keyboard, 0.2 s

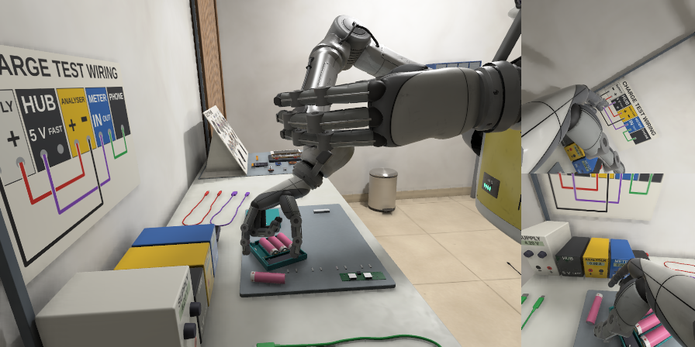R 0 303 512, -11 87 -49, -97 2 24, 50, tips 11 5 134, 16 97 135, 7 47 80, -11 43 71. L 72 18 366, -66 -2 75, 75 -16 65, 104, tips 9 10 133, 25 -112 135, 6 -113 135, -11 -113 131. Base. Camera 364, -2 28 96, 100 6 0

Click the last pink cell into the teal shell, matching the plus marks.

R> a1 f5 s5
